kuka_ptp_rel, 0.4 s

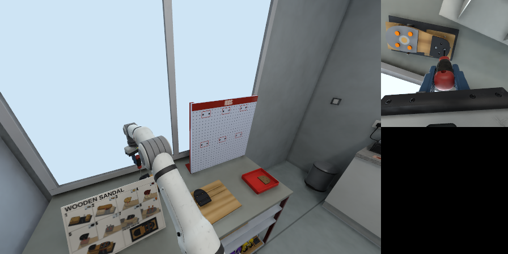R joints -12 51 54 0 75 164, 746 146 288, 0 0 -100, -47 88 0, 31. Torso joints 560. Base. Camera 8 112 843, 82 -38 -43, -42 -91 0

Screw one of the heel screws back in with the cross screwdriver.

PTP_REL {A1 -0.01, A2 -0.16, A3 0.20, A4 -0.12, A5 -0.20, A6 -46.02}
GRIP(21.7)
